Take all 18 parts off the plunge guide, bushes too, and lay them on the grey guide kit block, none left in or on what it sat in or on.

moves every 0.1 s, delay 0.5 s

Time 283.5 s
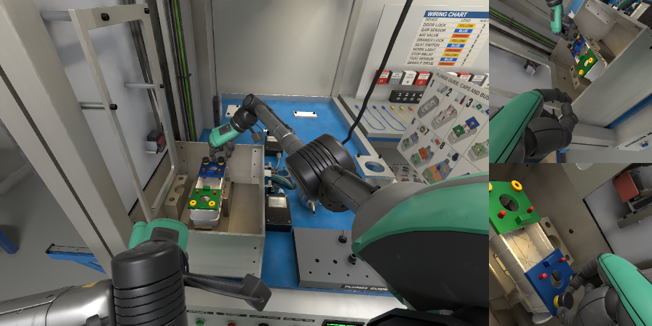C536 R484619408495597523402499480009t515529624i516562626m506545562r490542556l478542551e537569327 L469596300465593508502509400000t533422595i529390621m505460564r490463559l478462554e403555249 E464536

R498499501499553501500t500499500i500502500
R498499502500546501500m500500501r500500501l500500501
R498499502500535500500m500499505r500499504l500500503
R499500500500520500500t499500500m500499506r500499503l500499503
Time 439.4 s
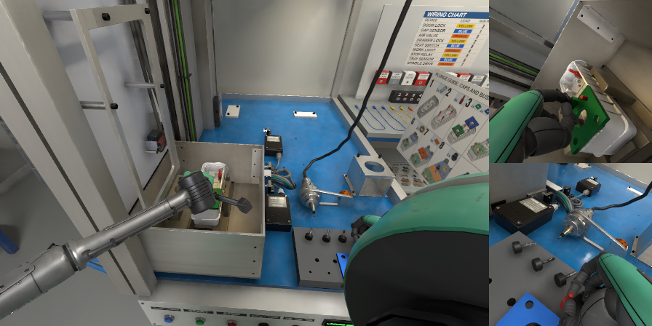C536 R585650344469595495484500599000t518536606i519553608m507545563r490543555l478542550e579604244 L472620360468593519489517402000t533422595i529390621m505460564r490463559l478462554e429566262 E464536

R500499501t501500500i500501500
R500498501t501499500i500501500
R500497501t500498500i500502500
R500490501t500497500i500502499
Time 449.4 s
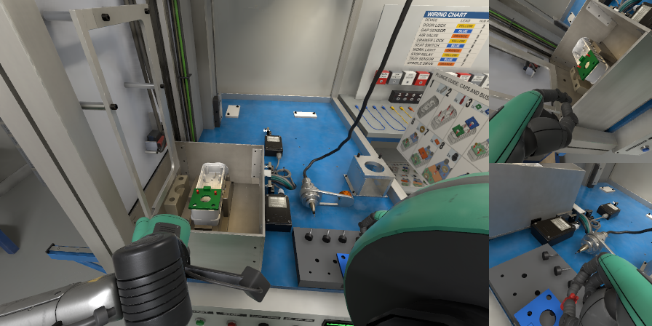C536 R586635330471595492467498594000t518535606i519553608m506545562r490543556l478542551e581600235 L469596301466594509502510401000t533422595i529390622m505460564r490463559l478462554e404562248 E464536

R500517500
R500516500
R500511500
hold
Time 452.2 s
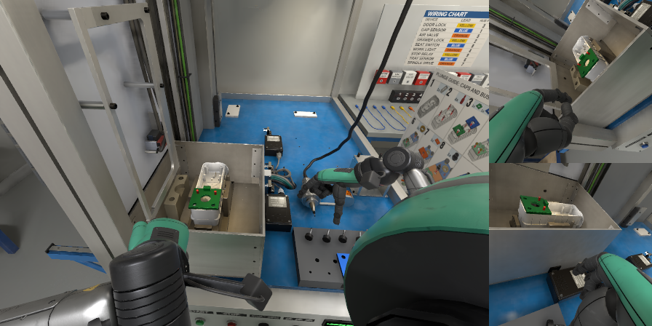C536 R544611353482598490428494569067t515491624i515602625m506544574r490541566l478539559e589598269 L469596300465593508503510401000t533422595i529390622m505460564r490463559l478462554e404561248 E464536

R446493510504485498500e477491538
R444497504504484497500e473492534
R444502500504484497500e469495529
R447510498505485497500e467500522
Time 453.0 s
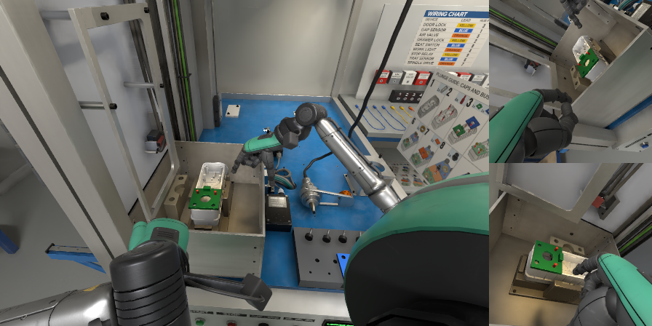C536 R503604367492599493406495534067t515491624i515602625m506544574r490541566l478539559e576589305 L469596300465593508503510401000t533422595i529390622m505460564r490463559l478462554e404561248 E464536

R483509499502494499500
R491504499
hold
hold
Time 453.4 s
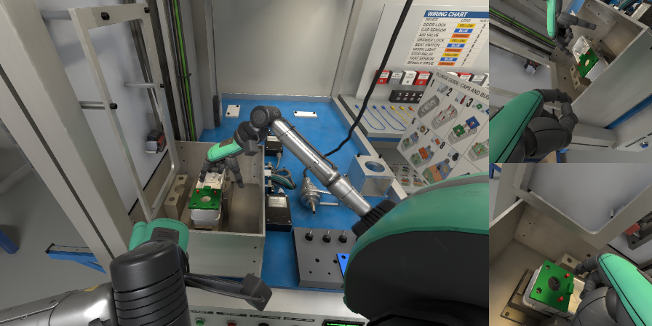C536 R484611367499600498401499514067t515491624i515602625m506544574r490541566l478539559e563590312 L469596300465593508503510401000t533422595i529390622m505460564r490463559l478462554e404561248 E464536

hold
hold
hold
R500499499
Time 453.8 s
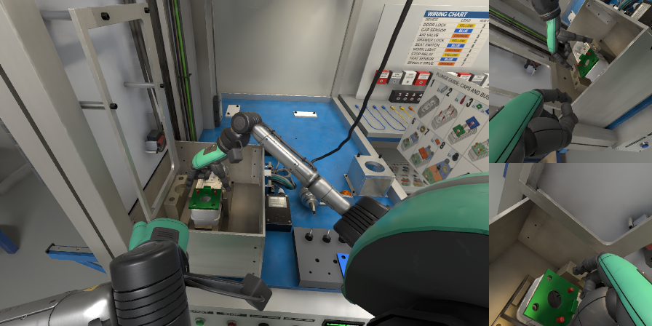C536 R478614367500600500400500507067t515491624i515602625m506544574r490541566l478539559e559590313 L469596300465593508503510401000t533422595i529390622m505460564r490463559l478462554e404561248 E464536

hold
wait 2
R497508501500499500500
R495516502
R494518502500499500500
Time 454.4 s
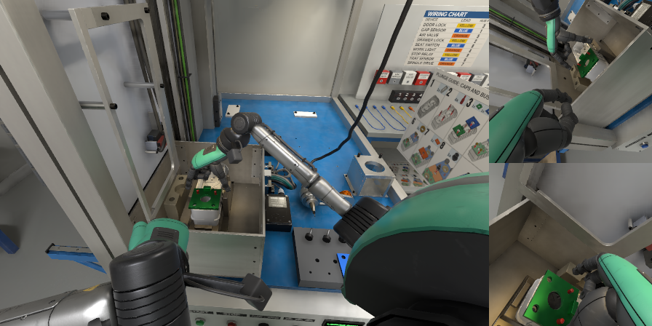C536 R478614366500600500400500507067t515491624i515602625m506544574r490541566l478539559e559590313 L469596300465593508503510401000t533422595i529390622m505460564r490463559l478462554e404561248 E464536

R495517501501499500500
R497514501501499500500
R499511501
R499506500
hold
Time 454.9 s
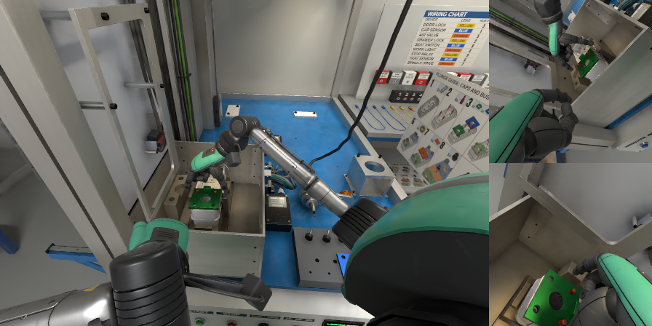C536 R476618367500600500400500506067t515491624i515602625m506544574r490541566l478539559e557591312 L469596300465593508503510401000t533422595i529390622m505460564r490463559l478462554e404561248 E464536

hold
hold
Rt500506501i500493501
hold
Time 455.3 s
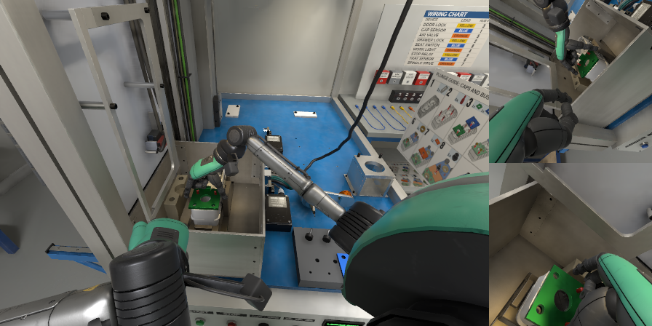C536 R475624368500600500400500505067t515491624i515602625m506544574r490541566l478539559e557592311 L469596300465593508503510401000t533422595i529390622m505460564r490463559l478462554e404561248 E464536

Rt500505500i500494500
Rt500503500i500496500
Rt500498500i500496500
Rt500501500i500499500
Rt500508501i500493501m500500499r500500499
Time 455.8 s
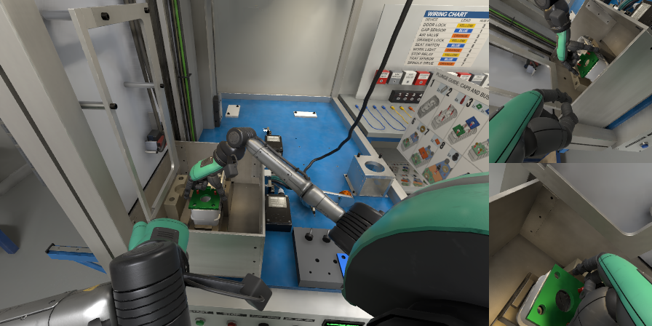C536 R475624367500600501400500505062t515494625i515598626m506544574r490541566l478539559e557592311 L469596300465593508503510401000t533422595i529390622m505460564r490463559l478462554e404561248 E464536

Rt500516501i500486501m500500497r500500497l501500497
Rt501518501i501481501
Rm500500497r500500497
Rm500500497r500500497l501500498
Rt500517501m500500497l501501498
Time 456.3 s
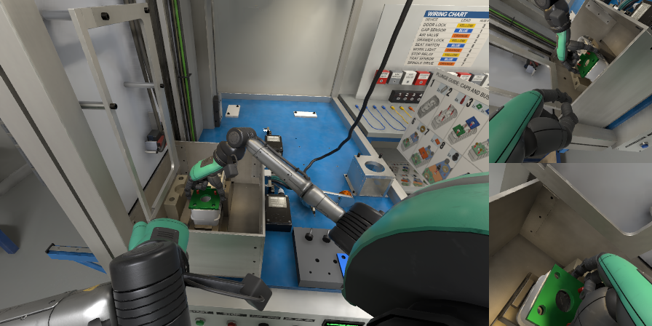C536 R475624367500600501400500505056t515498625i515593626m506544573r490541565l478539559e557592311 L469596300465593508503510401000t533422595i529390622m505460564r490463559l478462554e404561248 E464536

Rm500500497r500500497l500500498
Rm500500497l500500498
Rm500500497r500501497l500500498
R500495500 L501501504
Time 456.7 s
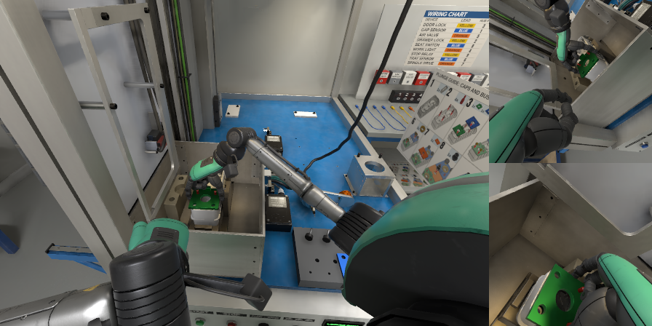C536 R475624367500600501400500505055t515499625i515592626m506544570r490541562l479539556e557592311 L469596300465593508503510401000t533422595i529390622m505460564r490463559l478462554e404561248 E464536

R500488500m500500497r500501498l500501498 L502502512499500500500
R503481500500501501500 L502503523498501500500
R509478500499503501500 L503505532497501499500
R519477500498506501500t501517501m500501499r499501499l500501499 L505507539496501499500
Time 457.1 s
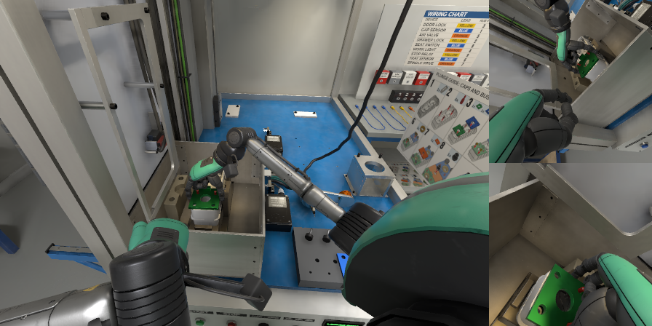C536 R475624367500600501400500505055t515499625i515592626m506544566r490541559l479540553e557592311 L469596300465593508503510401000t533422595i529390622m505460564r490463559l478462554e404561248 E464536

R531475501497509502500 L506509544496502500500
R541474501496513503500 L507512546496502500500
R547474500495515504500 L509516545495501499500
R551478500495516504500 L511520541495500499500
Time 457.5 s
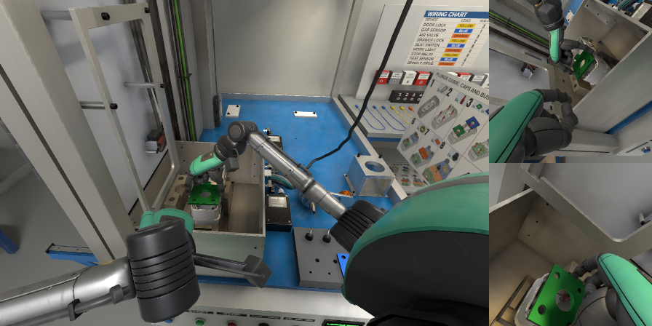C536 R477617367499600500400499507055t514499625i515592626m506544563r490542557l479541551e558591312 L470597309466594506502507400000t533422595i529390622m505460564r490463559l478462554e407561251 E464536

R554484500496515504500e534500477 L512523535494499499500e532501517
R555491496497514504500e530504471 L512523529495499500500
R554497490497511503500e527507466 L510520524496499500500
R551500481 L508516518497499500500
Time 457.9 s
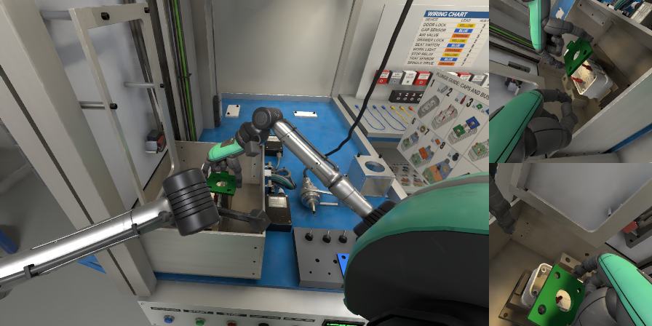C536 R493606367494600496403495525055t515499625i515592626m506545562r490542556l478542551e572589308 L473603328466594498501498400000t533422595i529390622m505460564r490463559l478462554e417561258 E464536

R545501470500497498500 L506512512
R540505464501491496500 L503507507500500499500
R537512462502489496500
R533523465502488496500 L500500500500500500500
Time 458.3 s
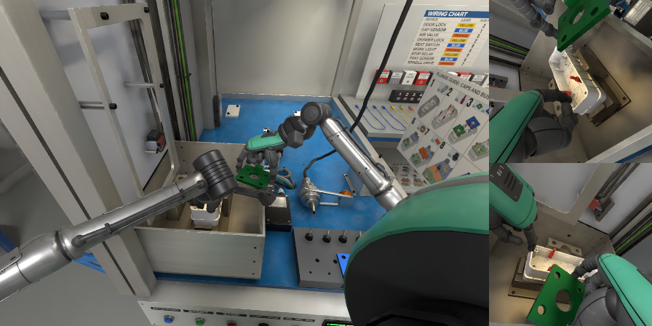C537 R516602365486599494411491545055t515499625i515592626m506545562r490542556l478542551e585591295 L478612341466593489502489401000t533422595i529390622m505460564r490463559l478462554e431562264 E464536

R528535470502488496500
R523544475502489496500
R520548479502489497500
R517547481502490497500
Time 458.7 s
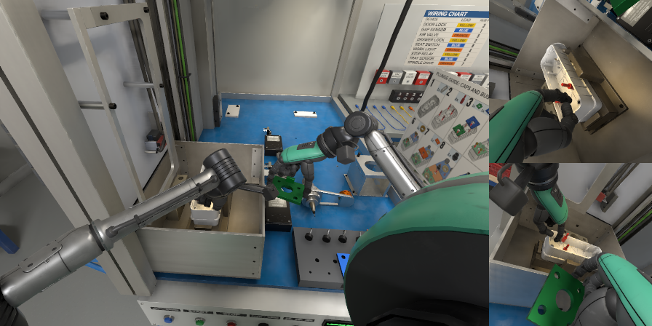C536 R534604350490599495407493537055t515499625i515592626m506545562r490542556l478542551e592594278 L480616345466593487503487401000t533422595i529390622m505460564r490463559l478462554e436562265 E464536

R515544482502491497500
R513538485502492498500
R510530489502494498500
R506524493501496499500
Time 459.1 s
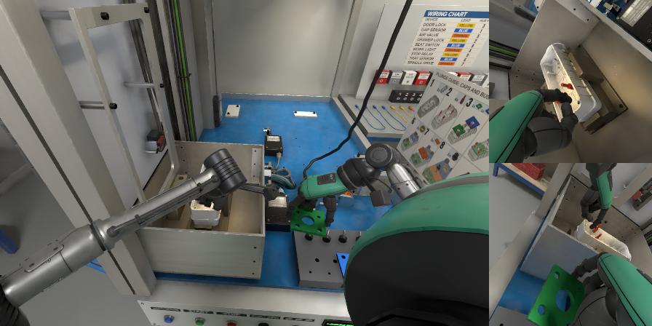C536 R545622339496600498402496520055t515499625i515592626m506545562r490542556l478542551e593596262 L480616344466593487503487401000t533422595i529390622m505460564r490463559l478462554e437562266 E464536

R504520496
R501518498
R500517499 L500500500
R500516500
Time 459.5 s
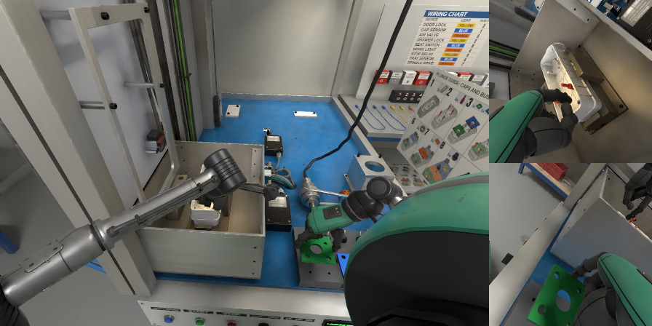C536 R550639333499600500400499508055t515499625i515592626m506545562r490542556l478542551e592596253 L480616345466593487503487401000t533422595i529390622m505460564r490463559l478462554e437562266 E464536

R500515499
R500510500
R500504500t502517501i500482500r500501500
hold
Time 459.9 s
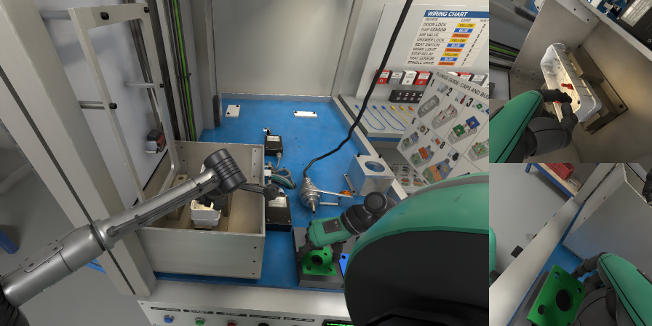C536 R551647332499600500400499507055t515499625i515592626m506545562r490542556l478542551e591597252 L480616345466593487503487401000t533422595i529390622m505460564r490463559l478462554e437562265 E464536

hold
hold
hold
hold
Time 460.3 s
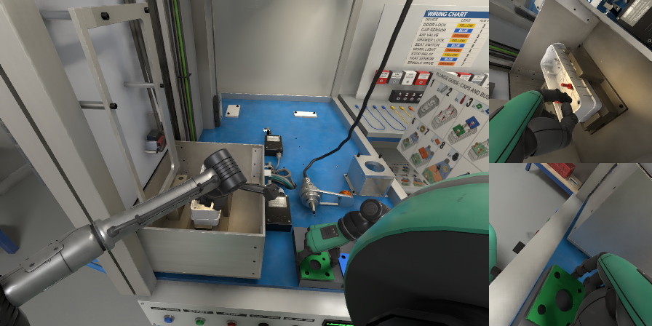C536 R551651332500600500400500507055t515498625i515592626m506545562r490542556l478542551e590598253 L480616345466593487503487401000t533422595i529390622m505460564r490463559l478462554e437562266 E464536

L501499501
hold
Rt500519501i501483500
L500500501
hold
Rt500514501i501487500
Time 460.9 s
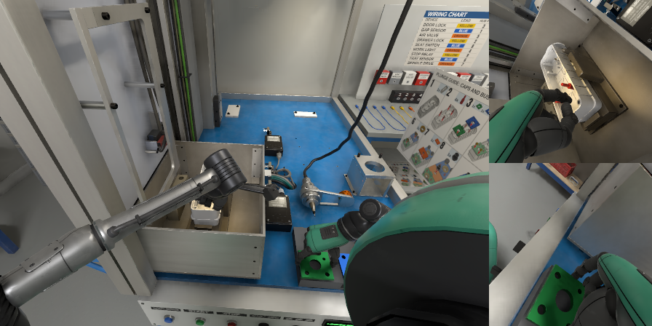C536 R552652332501600501400501507055t515498625i515591626m506545562r490543556l478542551e591598252 L480616345466593487503487401000t533422595i529390622m505460564r490463559l478462554e437562266 E464536

Rt500505501i500496501
R501501500t500499500i500501500
Rt500498500
R501498500t500497500i500501500
R501491499t500497500i500501500
R500483499t500495499i500507500m500499502r500499501l500499501
R500476500t500497500m500499506r500500503
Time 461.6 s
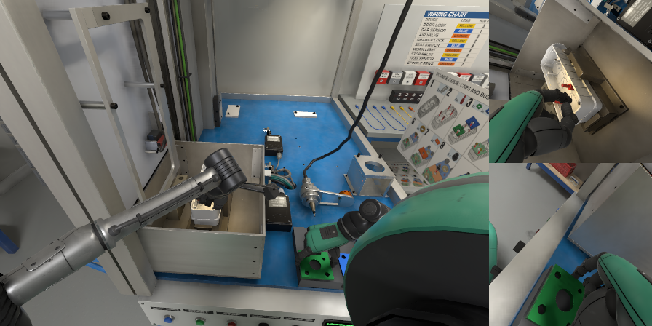C536 R552651332501600500400501507056t515498625i515593626m506545562r490543556l478542551e591598252 L480616345466593487503487401000t533422595i529390622m505460564r490463559l478462554e437562266 E464536

R500475500r500499504l500499504
R500484499i501501500m500500506r500497505
Rm500500506r500498506l501499506
R500499500
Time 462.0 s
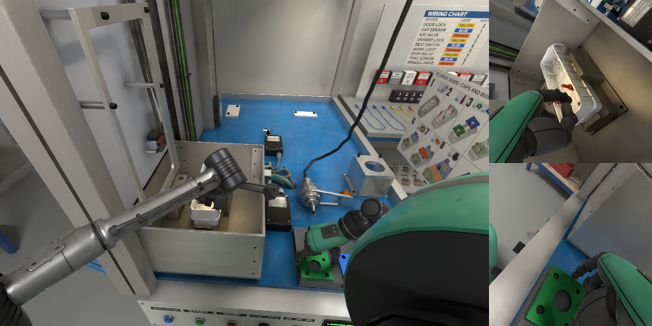C537 R551649331500600500400500507061t515494625i515595626m506545562r490543556l478542551e591597252 L480616345466593487503487401000t533422595i529390622m505460564r490463559l478462554e437562266 E464536

Rm500500503r500501503l501499504
R499498501t500503500i500498500m500500502r500500502 L500501499
R497492503500501500500t500509500i500492500 L500506499
R494484506499503501500t500511499i500488498 L499511499
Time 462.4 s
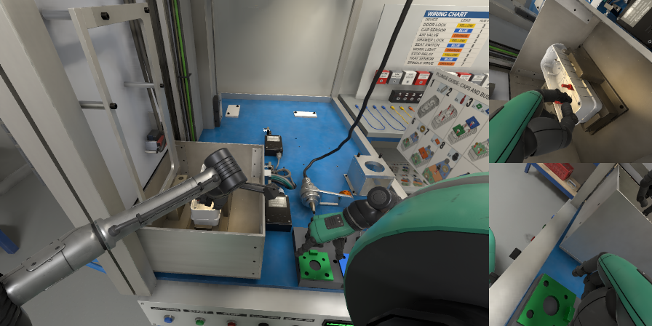C536 R552641331500600500400500507066t515492624i515601625m506544570r490540561l478540555e592596252 L480616345466593487503487401000t533422595i529390622m505460564r490463559l478462554e437562266 E464536

R490473511498505501500t500511495i500488494 L499512499
R487465514498507502500t500511489i500488486 L500511499
R485458516498509502500t500512484i500489485 L500509500
R484455518497510502500t501510487i501490489 L500509500
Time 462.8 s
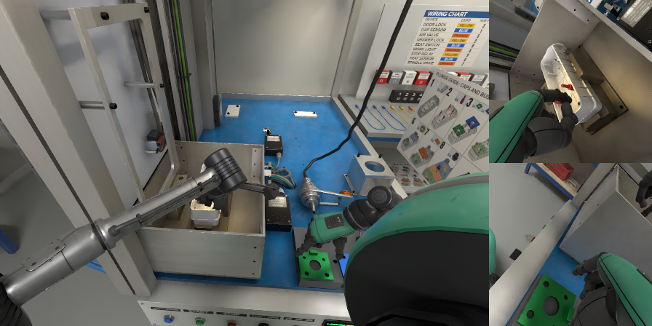C536 R551640332499600500400499507063t515494624i515600625m506544574r490540566l479539559e593596253 L480616345466593487503487401000t533422595i529390622m505460564r490463559l478462554e437563266 E464536

R482454520497509503500t501511493i501490496 L500510499
R480456521497510503500t501510497i501491499 L501509499
R475465527497511503500t501511499i501495500 L500508499499501500500i503502500
R470475533497511503500i501495500
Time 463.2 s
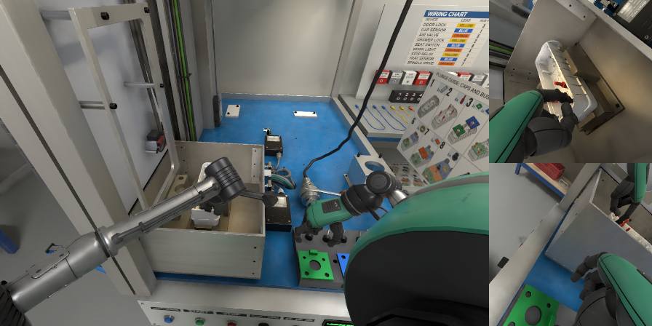C536 R547628337497600498401497516037t516510617i516581615m506544574r490540566l479539559e593596260 L480621345466593487503487401000t533422595i528390621m505460564r490463559l478462554e438565265 E464536

R466487537498510503500t499495500i500498499e488495538
R463497538498510504500t500498499i501494498m500500498r500500498l500500498 L500506500i504503501
R459503534498506503500t500499500i500498500m500499500r501500500l500500501 Li505503501
R455506527497501502500t501503500r500500501l500500501 Li505504502
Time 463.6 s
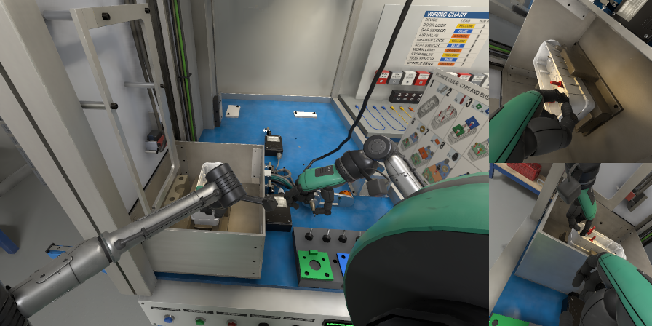C536 R538608346493600495405495531018t517524607i517569608m506544574r490540566l479539559e593594276 L480623345466593489503489401000t533422595i525389621m505460564r490463559l478462554e437566265 E464536

R450508518496495501500t501504500m500500501r500500501
R448511510496489500500t500503499i500497499m500501499r500500499l500500499 Li506504502
R450517506496486499500t500501500i500501500m500501500r499500500l501500500 Li507503501
R455523504495486499500t500501500i500501500r499500500 Li507503501
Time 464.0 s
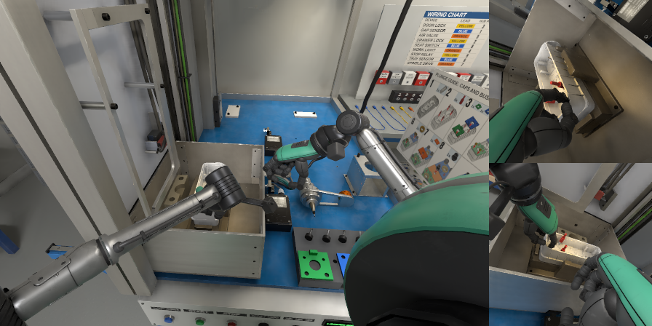C536 R523604361487599491411493545014t517525606i518564607m506544573r490540565l479539558e587591293 L480624345466594490503490400000t533422595i525389620m505460564r490463559l478462554e437566265 E464536

R465526502496487499500r500500501 Li507503501
R474525502497489499500 Li508503501
R482521501498493500500
R487514501499495500500 Li509504501
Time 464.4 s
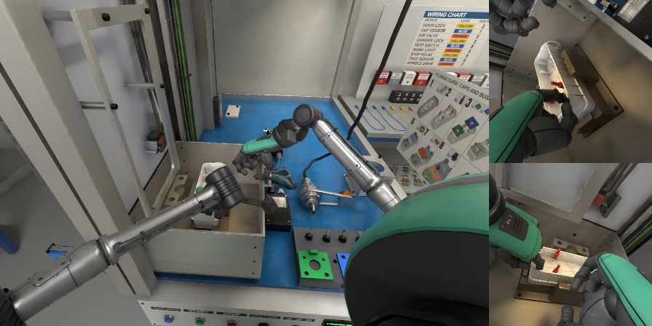C536 R502607368489598484407496536010t518529606i518563607m506544573r490540566l478539559e575588308 L480624345466594490503491400000t533422595i525390621m505460564r490463559l478462554e437566265 E464536

R493508501
hold
Li508504501
Li508504501
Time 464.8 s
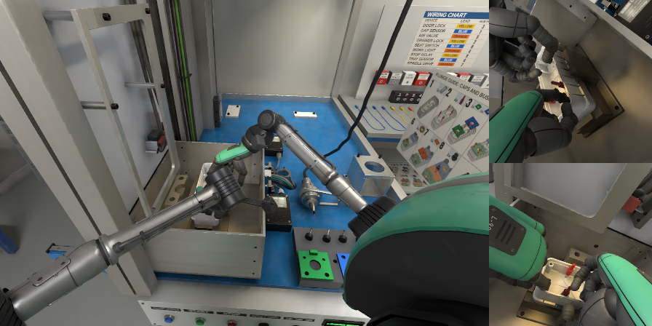C536 R489617369495597476402500519010t518530606i518565607m506544574r490540566l479539560e562589313 L480623345466594490503491400000t533422595i527390621m505460564r490463559l478462554e437566265 E464536

hold
hold
R501501502 Li508504501
R501502503
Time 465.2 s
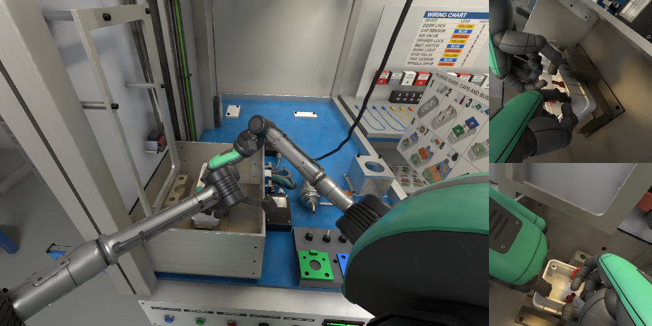C536 R486620369496597475401500516010t518530606i518565607m506544574r490540566l479539560e560589314 L480623345466594491503491400000t533422595i528390621m505460564r490463559l478462554e437566265 E464536

Li508504501
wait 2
R496505503499500500500
R492510505
R491512506 Li509504501
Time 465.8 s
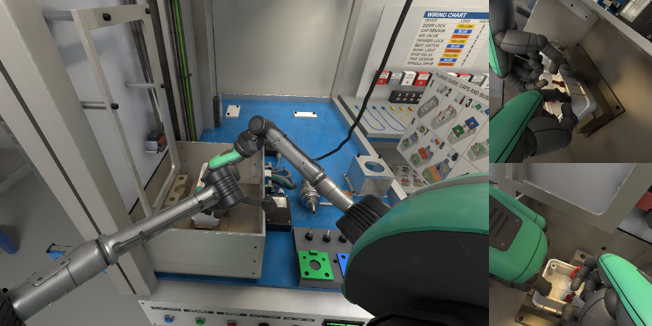C536 R486620369496597475401500516010t518530606i518565607m506544574r490540566l479539560e560589314 L480623345466594491504491400000t533422595i528390621m505460564r490463559l478462554e437566265 E464536

R493512505
R496512503
R498510503
R500506502
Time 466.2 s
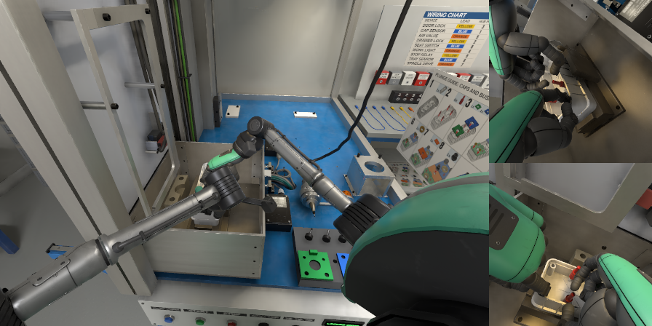C536 R485622370496597474401500516010t518530606i518565607m506544574r490540566l479539560e558589314 L480623345466594491504491400000t533422595i529390621m505460564r490463559l478462554e437566265 E464536

Li508504501
hold
hold
Rt500505500i500495500 Li508503501
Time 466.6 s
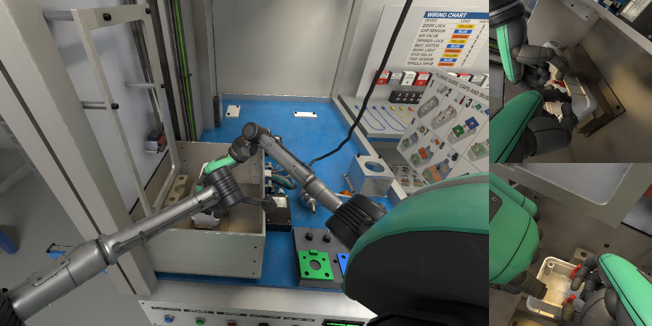C536 R482627371496597474401500516010t518530606i518565607m506544574r490540566l479539560e555590315 L480623345466594491504491400000t533422595i529390621m505460564r490463559l478462554e437566265 E464536

hold
Ri501495500
Ri501495500 Li507504500
Ri501495500
Rt500501500i500495500 Li507503500
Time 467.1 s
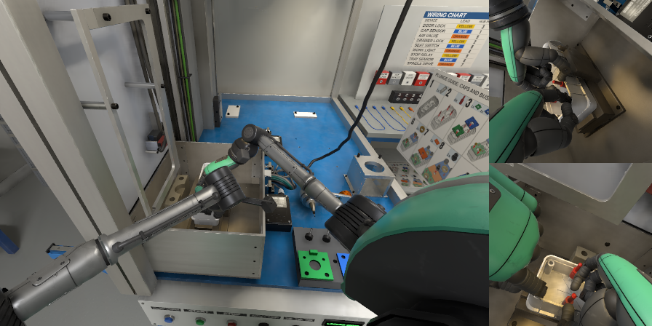C536 R482627371496597475401500516008t518531606i518564608m506544574r490540566l479539560e555590314 L480623346466594491504491400000t533422595i529390622m505460564r490463559l478462554e437566265 E464536

Rt500502500i500495500
Rt500503500i499500500
Rt500499500i500499499
Rt500505497i501494496m500500499r500500498l500500499
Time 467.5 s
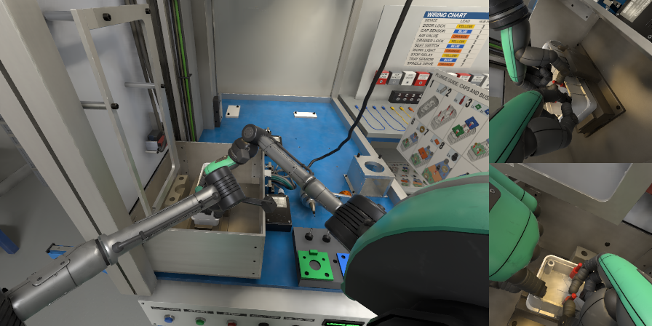C536 R482627371496597475401500516001t518535606i519557608m506544574r490540566l479539560e555590314 L480623345466594491504491400000t533422595i529390621m505460564r490463559l478462554e437566265 E464536

Rt501510494i502488493m500500497r500500497l500500497
Rt502514492i503485491r500500497
R501499501m500500497r500500497l501500497
R501497501t502514492m500500497r500500497l501501497
R501496502t502510495i501489493m500500497r500500497
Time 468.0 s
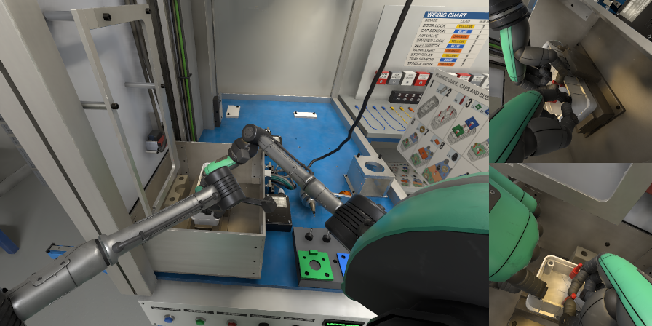C536 R482627371496597475401500516000t517536606i519555608m507544574r490540566l479539560e555590314 L480623345466594491504491400000t533422595i529390621m505460564r490463559l478462554e437566265 E464536

R501494502t502511494i502488492m500500497r500500497l500500498
R501493502t502513492i502486490m500500497r500500497l500500498
R501491501t502514491i502485488m500500497l500500498
R501496501t502510494i502488492m500500497r500501498l500501498
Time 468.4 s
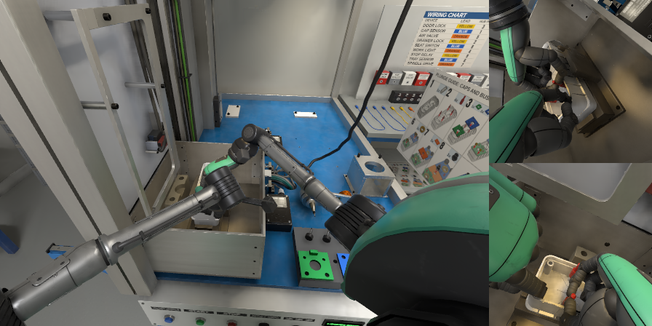C536 R482627371496597475401500516000t517537606i520554608m507544570r490540562l479539556e555590314 L480623345467594491504491400000t533422595i529390621m505460564r490463559l478462554e437566265 E464536

Rt501505497i501492495m500500497 Li507503501
R501501501m500501498r500501499l500501499
Rr499501499l500501499
Rt501506497m500501499
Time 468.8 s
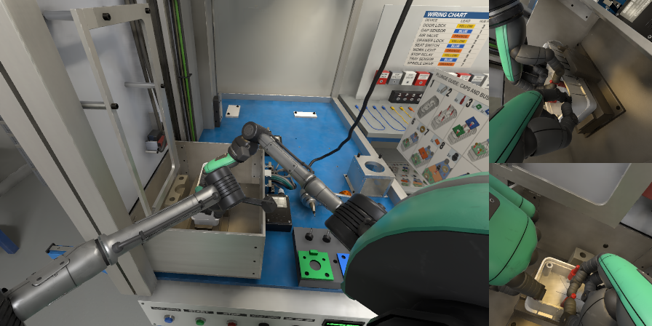C536 R482625371495597475401500516000t518537606i519554609m507544566r490540559l479540553e555589315 L480623345466594491504491400000t533422595i529390621m505460564r490463559l478462554e437566265 E464536

R501497502t501505498i501494496r499501499l500501499
R502489502t501504498i501495497r500502499
R505482501t501503498i501496497
R512479500499501499500m500499501r500501501l500500501
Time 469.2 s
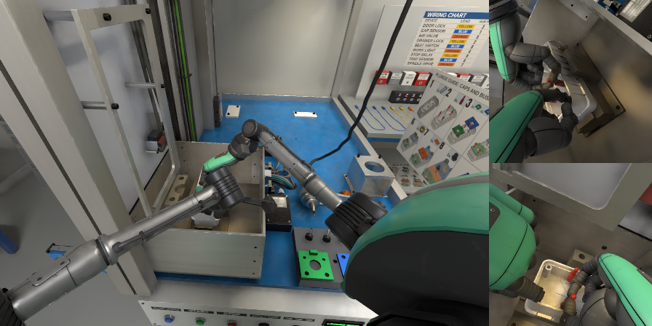C536 R482624371496597475401500516000t518536606i519554609m507545563r490541557l479541552e556589315 L480623345467594491504491400000t533422595i529390621m505460564r490463559l478462554e437566265 E464536

R520476499499502498500t501502499i501497498m500499502r500500502l501499502
R530471498500503497500t500502499m500499503r500499502
R538470498500503497500t500503499 Li506503500
R545475497499504497500i500496498m500500501
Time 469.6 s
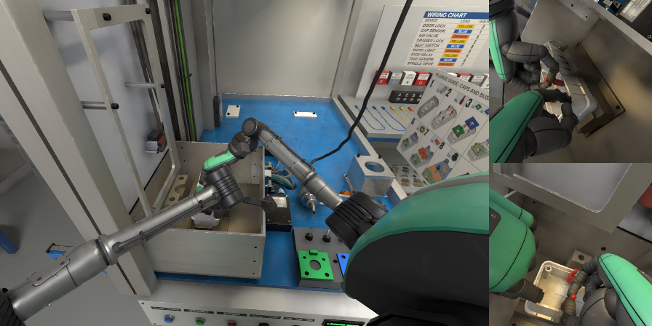C536 R483621371496597475401500516000t518536606i519554608m507545562r490543556l478542551e556588316 L480623345467594491504491400000t533422595i529390622m505460564r490463559l478462554e437566265 E464536

R550483496499504496500t500504499m500500499r500500499 L502503499
R554492494499503496500i501495497l500500499e534495486 L501495500
R554498491499502497500t501505498m500501498r500501498l500501499 L500486500
R553500485499501499500 L501478500i504504501
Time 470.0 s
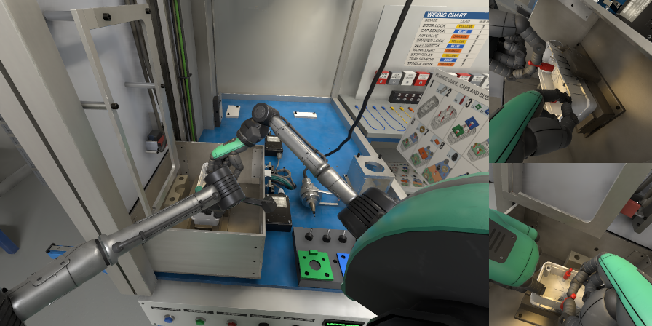C536 R493609370498597475402503520000t518536606i519554608m507544565r490542558l479541552e566585315 L480623345467594491504491400000t533422595i529390622m505460564r490463559l478462554e437566265 E464536

R552503480499500501500 L496478499499502502500i503503501
R550510476499499502500 L486486498499502504500i497498500
R544521477499498502500 L478494499499503506500i495497500e488491499
R537533481499498502500 L473501501500503508500i494497500
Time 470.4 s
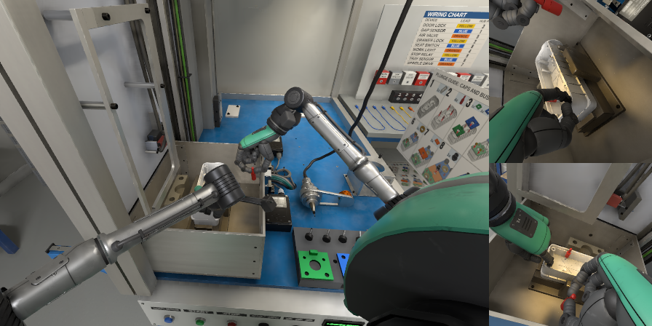C537 R515602366501597475403508525000t518536606i519554608m507544564r490542557l478541552e581582308 L479622345466593488504489401000t533422595i532391621m505460564r490463559l478462554e437565264 E464536

R532542485499498502500 L476504501500502507500i497499500
R529547486499498502500 L482504501500502505500
R526546487500498502500 L489502500500501503500
R523542488
